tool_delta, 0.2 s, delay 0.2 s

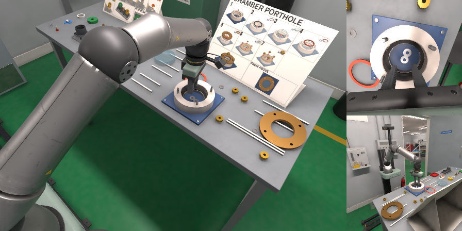R 84 557 615, 0 100 0, -44 0 -90, 31. Base. Camera 621, 2 76 65, 100 -2 0

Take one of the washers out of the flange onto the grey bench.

R498501516 B500500500
